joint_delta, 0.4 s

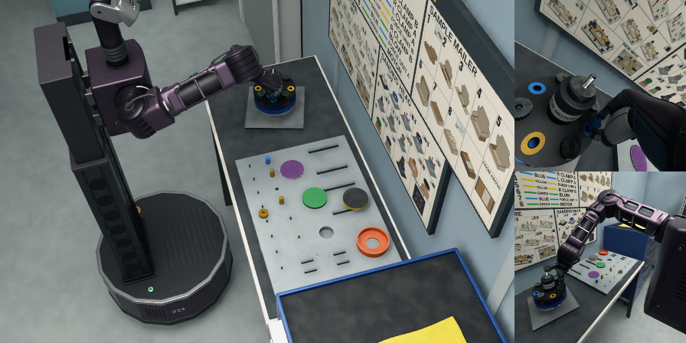R joints 111 4 -127 106 -114 70 -50, 495 26 126, 2 1 -100, 94 -35 1, 4, tips 12 27 104, 14 50 106, 5 38 54, -8 35 49, -18 34 44. Torso joints 590. Base. Camera 129 -1400 1577, 12 61 -78, 96 -28 -7

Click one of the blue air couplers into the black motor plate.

R507503504503506502495496t502509498i500491497m500500500r499501499l500500500 B500500500
